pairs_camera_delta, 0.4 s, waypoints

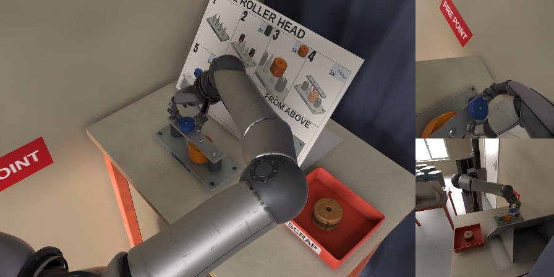R -46 -36 919, 2 68 74, -80 -43 41, 46, tips 13 10 105, 20 68 105, 6 69 105, -9 34 56. Base. Camera 747, 0 -67 -75

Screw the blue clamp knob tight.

position x=-1 y=-1 z=+1 rotation rx=+0.3 ry=-40.5 rz=-43.8 grip=+1 thumb thumb_x=+1 thumb_y=+0 thumb_z=+0 index index_x=+0 index_y=+0 index_z=+0 middle middle_x=+0 middle_y=+0 middle_z=+0 ring ring_x=+0 ring_y=+0 ring_z=+0 | base forward=+0 left=+0 turn_left=+0.0
